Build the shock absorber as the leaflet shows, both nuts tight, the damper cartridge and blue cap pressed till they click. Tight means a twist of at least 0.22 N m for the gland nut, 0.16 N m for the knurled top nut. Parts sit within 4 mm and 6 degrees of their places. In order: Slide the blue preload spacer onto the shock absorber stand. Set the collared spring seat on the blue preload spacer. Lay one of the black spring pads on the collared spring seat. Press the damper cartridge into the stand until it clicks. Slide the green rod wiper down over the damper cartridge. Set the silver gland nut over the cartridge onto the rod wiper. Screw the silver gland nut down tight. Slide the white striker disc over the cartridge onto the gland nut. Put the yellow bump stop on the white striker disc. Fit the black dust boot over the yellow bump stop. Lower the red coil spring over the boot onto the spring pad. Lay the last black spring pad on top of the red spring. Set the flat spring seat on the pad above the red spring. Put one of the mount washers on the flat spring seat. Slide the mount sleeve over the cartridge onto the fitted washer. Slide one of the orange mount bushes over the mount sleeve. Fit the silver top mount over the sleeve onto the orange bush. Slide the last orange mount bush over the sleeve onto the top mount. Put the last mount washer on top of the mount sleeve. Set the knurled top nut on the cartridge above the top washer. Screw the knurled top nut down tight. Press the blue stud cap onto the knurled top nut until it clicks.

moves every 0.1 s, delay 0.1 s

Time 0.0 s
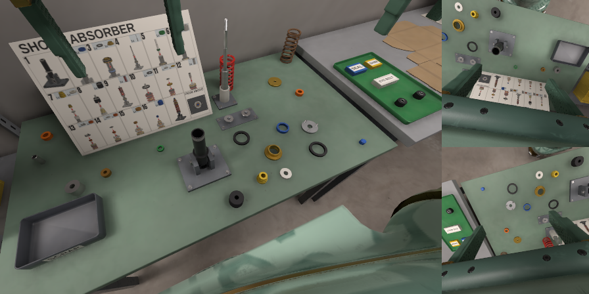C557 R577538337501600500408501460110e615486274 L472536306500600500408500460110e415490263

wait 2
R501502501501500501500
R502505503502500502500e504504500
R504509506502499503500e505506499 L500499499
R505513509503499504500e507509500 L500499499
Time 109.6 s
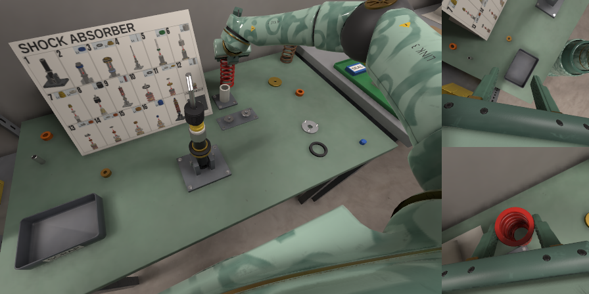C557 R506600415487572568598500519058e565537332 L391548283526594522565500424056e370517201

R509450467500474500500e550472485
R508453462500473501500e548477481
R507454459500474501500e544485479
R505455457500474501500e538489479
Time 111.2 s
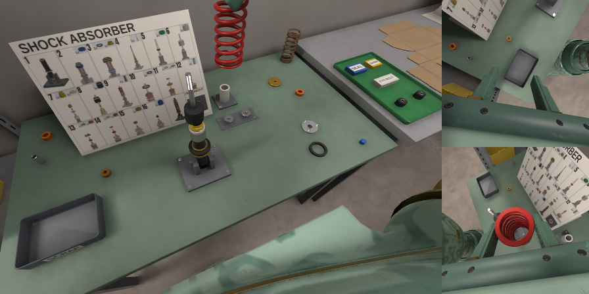C557 R500528340432572486480500598058e599512316 L391548283526594522565500424056e370517201

R470473459500476501500e465479510
R475483468500481501500
R483494480500487501500
R492499491
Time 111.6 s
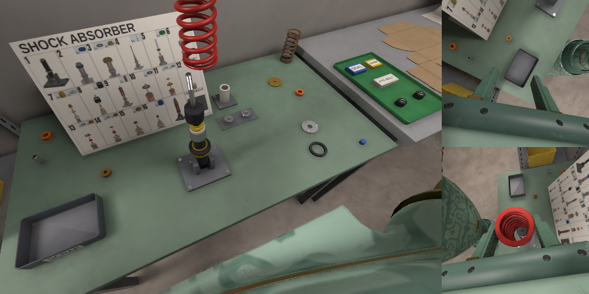C557 R488518323441572464448500585058e585504321 L391548283526594522565500424056e370517202

hold
R501498499500500500500
hold
hold
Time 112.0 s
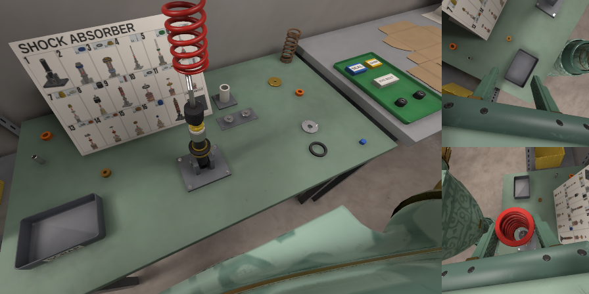C557 R486518320443572461444500583058e582504322 L391548283526594522565500424056e370517202

R495503497500500499500
R492507494501500498500
R494508495501500498500
R498508498
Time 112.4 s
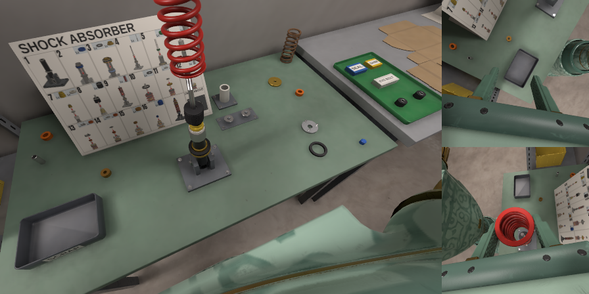C557 R484520319444573461443500582058e581504322 L391548283526594522565500424056e370517201

R501514499
R502520500
R501528500
R501534499
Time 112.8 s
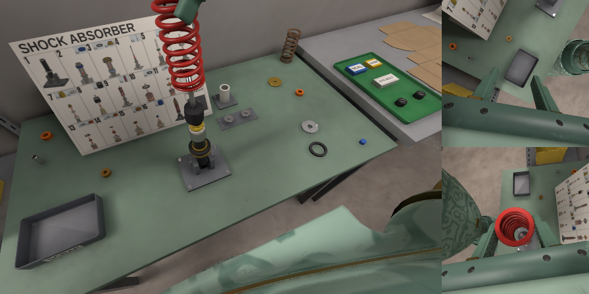C557 R483527319444574462444500583058e581506323 L391548283526594522565500424056e370517201

R501531499e505511502
R501523500
R501516499
R501515499
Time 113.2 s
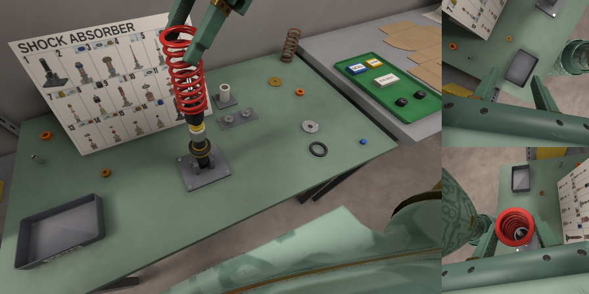C557 R483540319444574462444500583058e584512324 L391547283526594522565500424056e370517201

R501521499
R501528499
R502530499
R502525500
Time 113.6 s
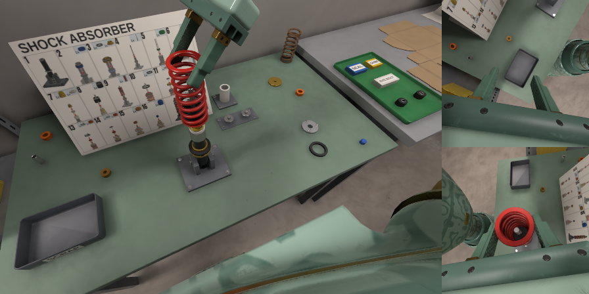C557 R484550319444574462444500583058e585516325 L391547283526594522565500424056e370517201

R501518499
R500512499
R501506500
R500507500
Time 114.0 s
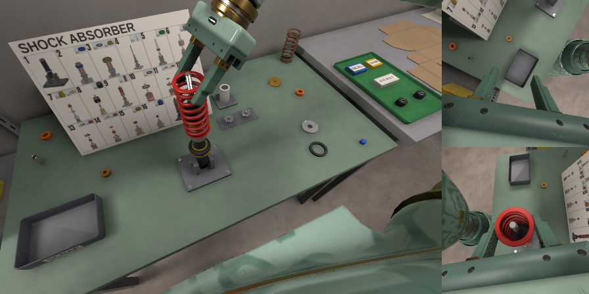C557 R484558319444574462444500583058e585520326 L391547283526594522565500424056e370517202

hold
hold
R500502500
R501490499
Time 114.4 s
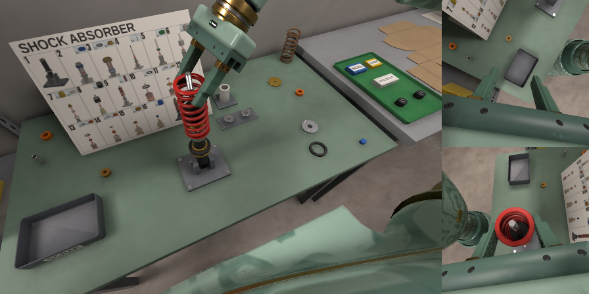C557 R484560319444574462444500583058e586521326 L391548283526594522565500424056e370517202

R502490499
hold
R501503501
R500507500
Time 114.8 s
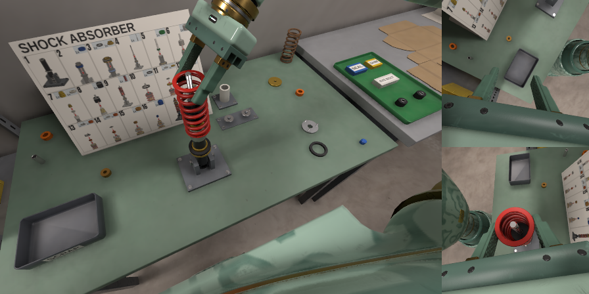C557 R484558319445574462444500583058e586520326 L391547283526594522565500424056e370517202

R500507499
hold
hold
R500502500
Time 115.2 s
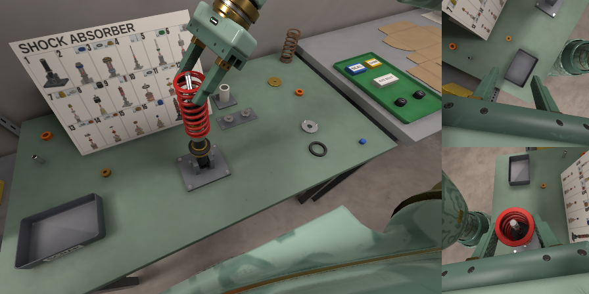C557 R484558319443573462444499583058e586521326 L391547283526594522565500424056e370517202

R500498500e497495500
Re499493499
hold
R501502499
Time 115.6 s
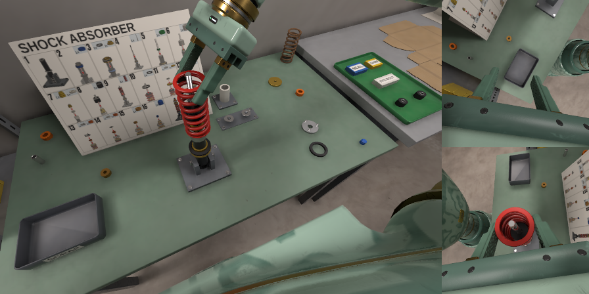C557 R484558319445574462444501583058e586519325 L391548283526594522565500424056e370517201

R501506499
hold
R500507500
hold
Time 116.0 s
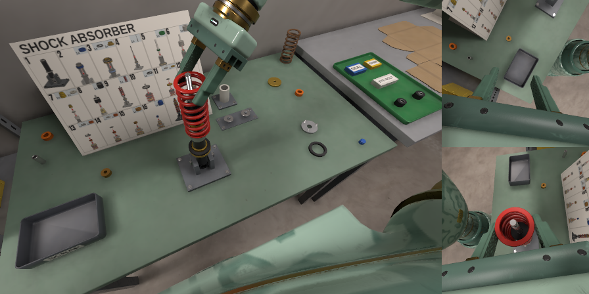C557 R484559319443573462444499583058e586520326 L390548283526594522565500424056e370518202

hold
R500502500
R500498500
hold
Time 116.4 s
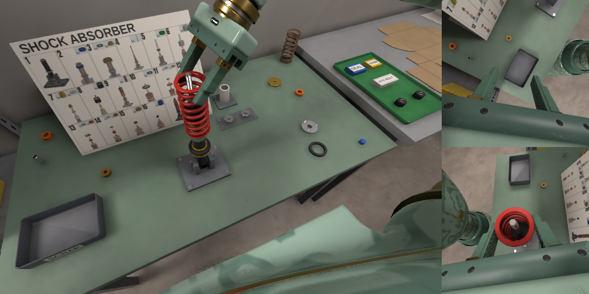C557 R484558319444573462444500583058e586520326 L391548283526594522565500424056e370517202

hold
R501502499
R501506499
hold
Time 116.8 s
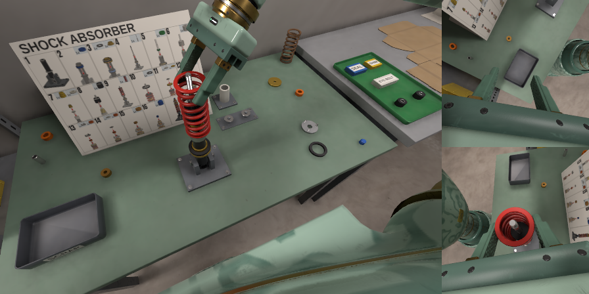C557 R484558319444574462444500583058e586520326 L391548283526594522565500424056e370518202

R500506500
hold
hold
hold
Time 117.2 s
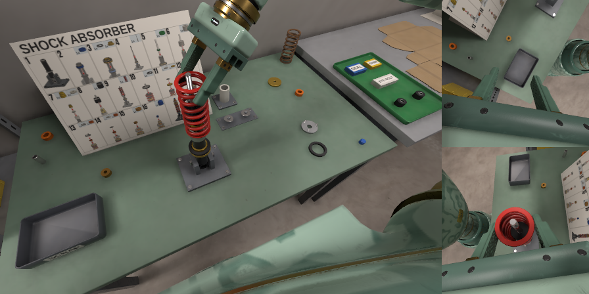C557 R484559319444573462444499583058e586520326 L391548283526594522565500424056e370518202

R499502500
R499498500
hold
R500498499
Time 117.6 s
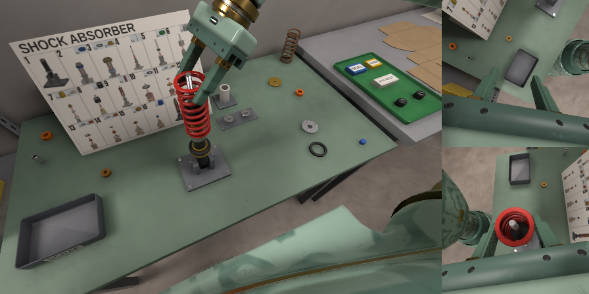C557 R484558319445574462444501583058e586520325 L391548283526594522565500424056e370517201

R500502499
R500506499
hold
R500506500
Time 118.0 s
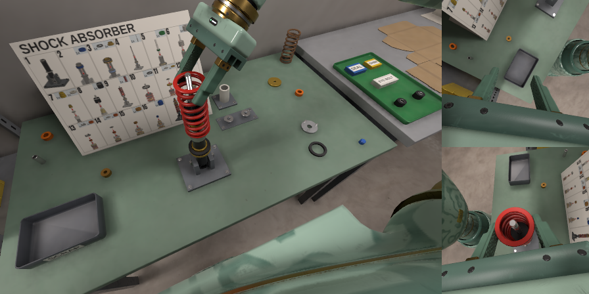C557 R484559319444573462444499583058e586520326 L390548283526594522565500424056e370518202

hold
hold
R499502500
R499499500
R498498500
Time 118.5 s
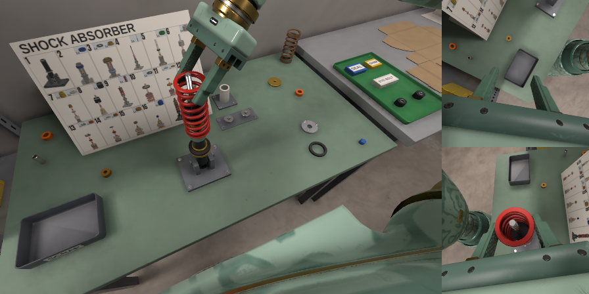C557 R484558319444574462444500583058e586520326 L391548283526594522565500424056e370517202

R498497500
hold
hold
hold
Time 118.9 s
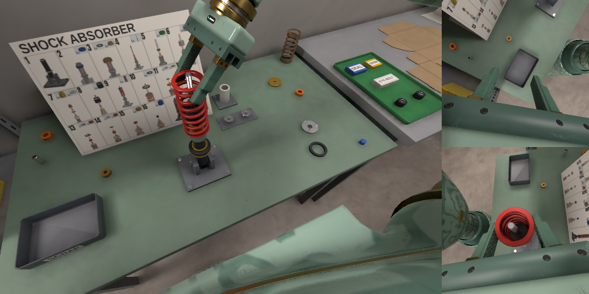C557 R483558319445574462444500583058e585520326 L391548283526594522565500424056e370517201

hold
R501500499
R501504499
R501507499
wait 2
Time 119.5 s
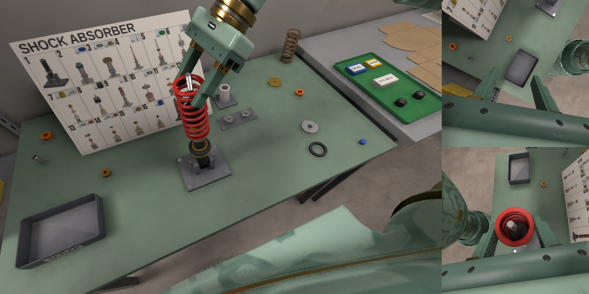C557 R484560319445574462444500583058e585521326 L391548283526594522565500424056e370517201

hold
R500499500
R500501500
R501510499
R501521499
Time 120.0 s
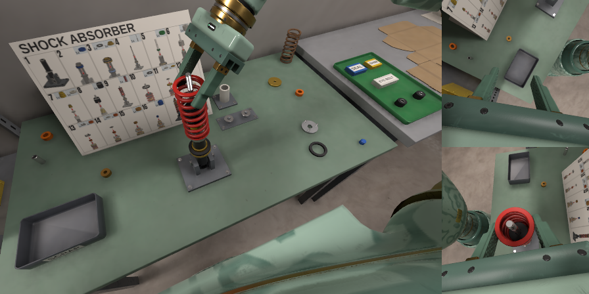C557 R483561319445574462444500583058e585521326 L391548283526594522565500424056e370517201

R501528499
R501529500
R501523500
R501514499
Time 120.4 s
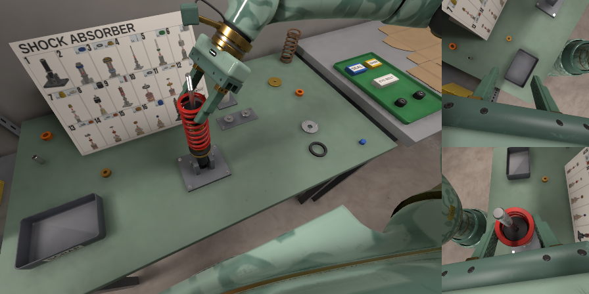C557 R484574319445574462444500583058e585528327 L391548283526594522565500424056e370517201

R501506499
hold
hold
hold
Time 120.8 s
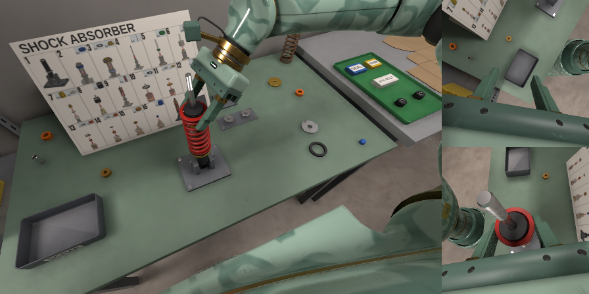C557 R484576319444574462444500583058e585528327 L391548283526594522565500424056e370517202

R500500499500500500517
hold
hold
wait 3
R509498503500499499500
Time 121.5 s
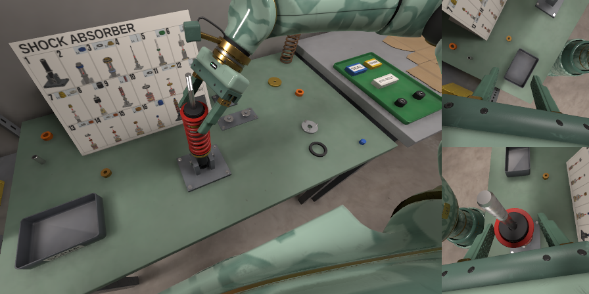C557 R484576319444574462444500583075e585529327 L391548283526594522565500424056e370517202

R521497507501498499500e513496494
R535502509501496499500e524499489
R546511509501495499500e532505484
R552517510501495499500e534508481
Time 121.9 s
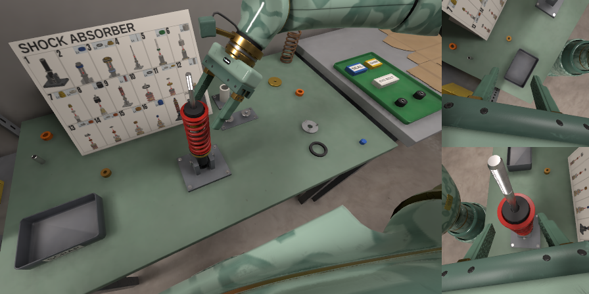C557 R495577322447575461440500580075e595528322 L391548283526594522565500424056e370517201

R554521509501495498500e533508479
R553524508501494498500e528507480
R553526508501494498507
R552526508501495497500
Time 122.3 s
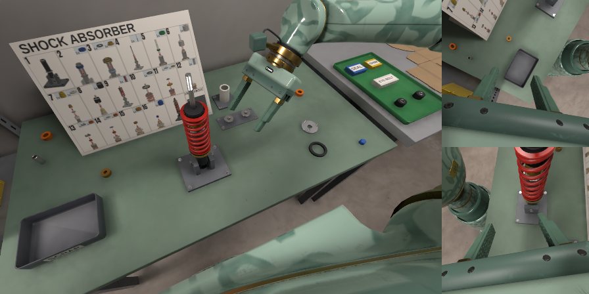C557 R515585326451576458435499576075e606531316 L391548283526594522565500424056e370517202

R553527507501495497500
R553529507502494498500
R552529507502494498500
R551530507502494498500
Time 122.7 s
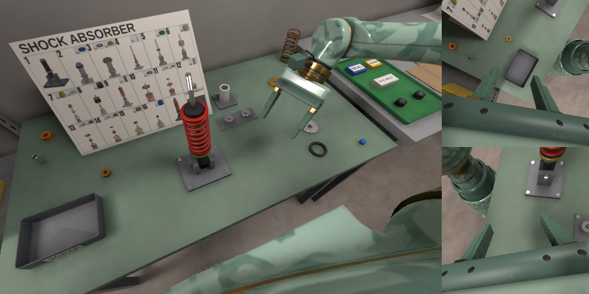C557 R538597330456579457429499571082e615535307 L391548283526594522565500424056e370517202

R550530507502494498500
R551531507501495498500
R550532507502495498500
R547533507502495498500
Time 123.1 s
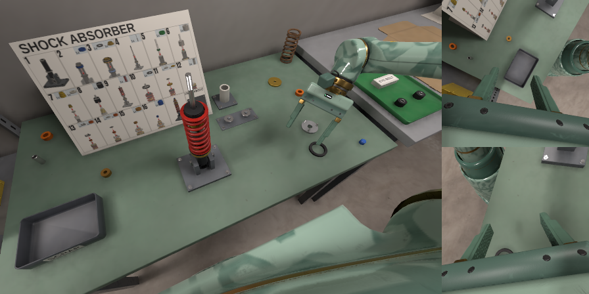C557 R561610333461580455424499565082e619538302 L391548283526594522565500424056e370517202

R543533506502495498500
R531528504502496498500e495504507
R519521502501497498500e494503508
R508511502e496500504
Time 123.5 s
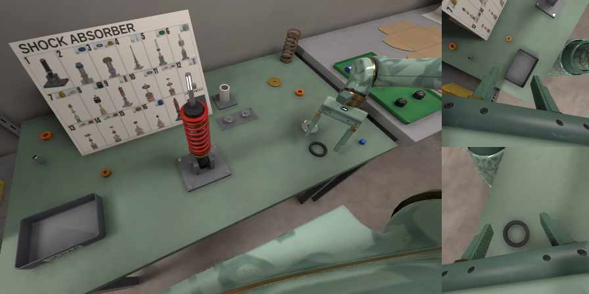C557 R578624335466582454419499559082e618540303 L391548283526594522565500424056e370517201

hold
hold
hold
R500508500
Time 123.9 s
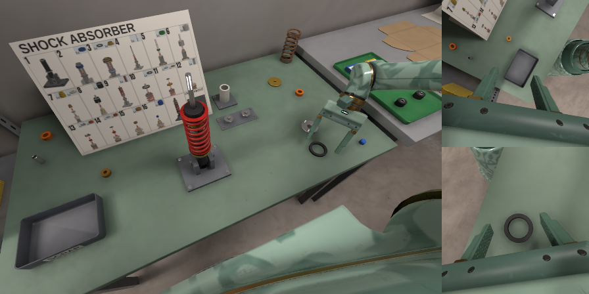C557 R580627336467583454419500558082e617540304 L391548283526594522565500424056e370517202

R499515499
R499516499
R500514499501500500470
R500508500
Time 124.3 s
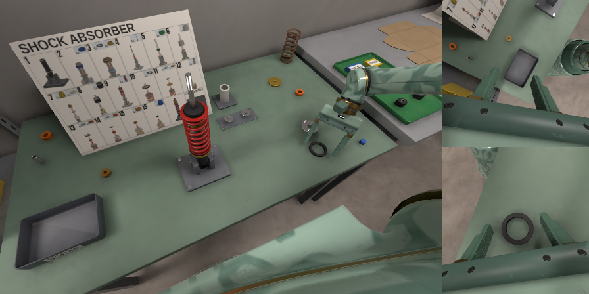C557 R580633336468583454419500558082e615543307 L391548283526594522565500424056e370517202

hold
hold
hold
hold
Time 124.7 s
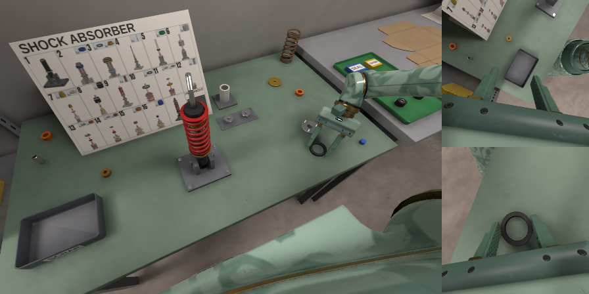C557 R580634336467583455419500558052e614543307 L391548283526594522565500424056e370517202

R498490501500502500500
R493477504500504500500
R480465509500508500500
R469459513500511500500
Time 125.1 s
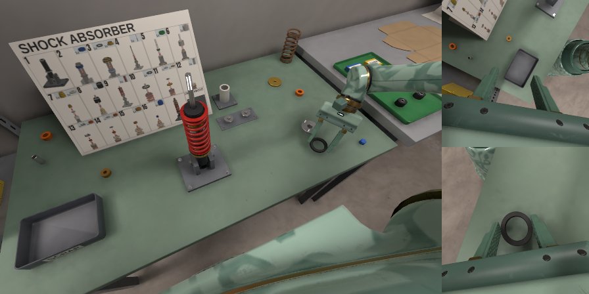C557 R578627337465583456421500562052e616541305 L391548283526594522565500424056e370517202

R461455515499513500500
R458454513499514500500
R457455510500514500500
R457455507500514500500
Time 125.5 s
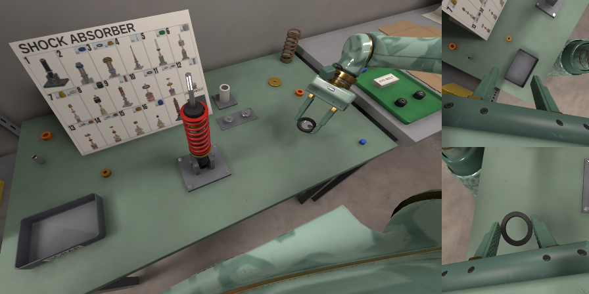C557 R560608343458583464435500576052e617537304 L391548283526594522565500424056e370517201

R456455504500514500500
R456455501500515500500
R457456498500515501500e496487505
R458456495500514501500
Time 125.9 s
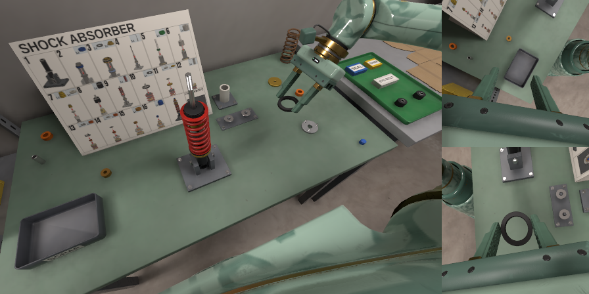C557 R541588345451583475454500589052e616534305 L391548283526594522565500424056e370517202

R458456491500514500500
R458457488500514500500
R458456484500514501500
R459457481500515501500
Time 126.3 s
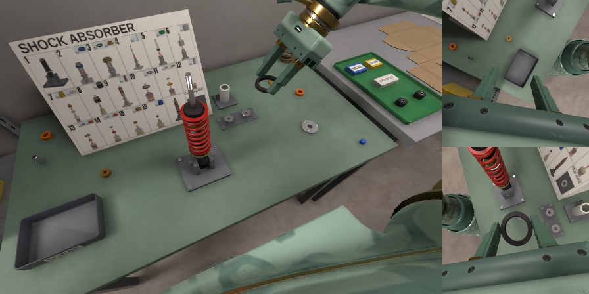C557 R522568340447583486474500596052e613527309 L391548283526594522565500424056e370517202

R461459478500515500500
R463461475500514500500
R465463471500514500500
R467468469500513501500e478472508
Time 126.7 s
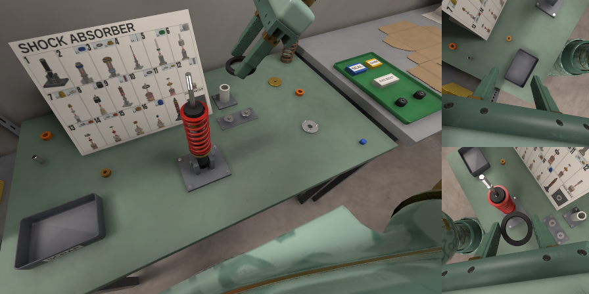C557 R505550330445583498495499600052e606519313 L391548283526594522565500424056e370517202

R476480473499510501500
R485491480499507501500
R493498489500504501500
hold
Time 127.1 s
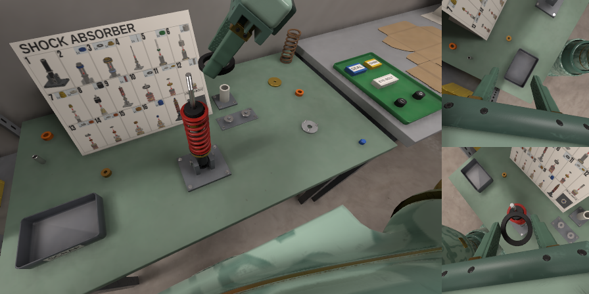C557 R495543320444583505509500600052e598510316 L391548283526594522565500424056e370517202

hold
R500499500
R498499500
R491500501
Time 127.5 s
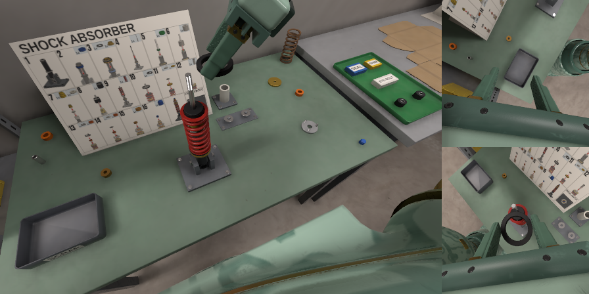C557 R495543319444583506510500600052e597509317 L391548283526594522565500424056e370517202

R483500502
R477502502
R475503503500500500500
R483506502
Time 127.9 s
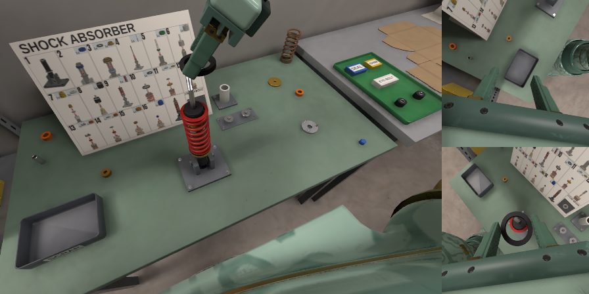C557 R487544320444583505509500600052e591508320 L391548283526594522565500424056e370517202

R492508500
R499509499
R501511499
R501513500
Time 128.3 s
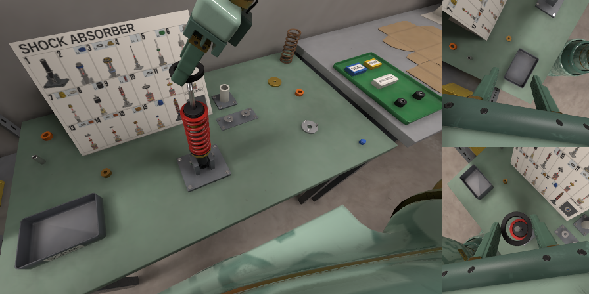C557 R483548320444583505509500600052e586508322 L391548283526594522565500424056e370517202

R500514500
R500514500
R501514499
R501514499
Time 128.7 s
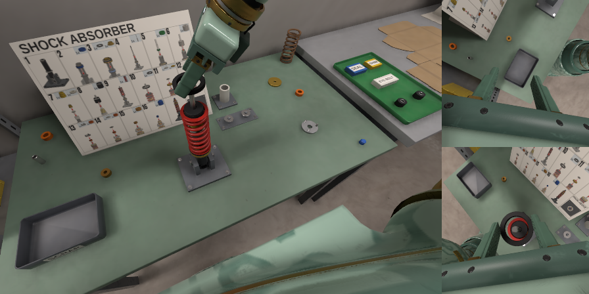C557 R483554321444583505509500600054e586511323 L391548283526594522565500424056e370517202

R501514500e499504501
R500514500e500503501
R500514499
R501514499
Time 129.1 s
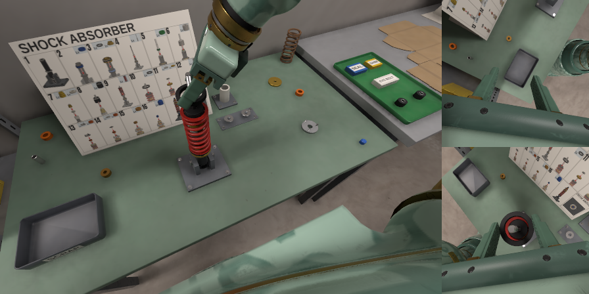C557 R483560320444583505510500600055e586512323 L391548283526594522565500424056e370517201

R501514499
R501515500
R500513500
R500507499
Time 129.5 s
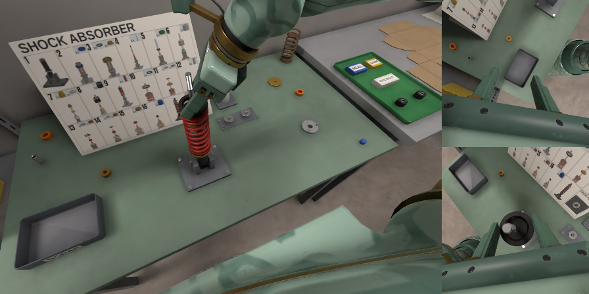C557 R484567320444583505509500600056e586516324 L391547283526594522565500424056e370517201

R501502499
hold
hold
R500499500500500500518
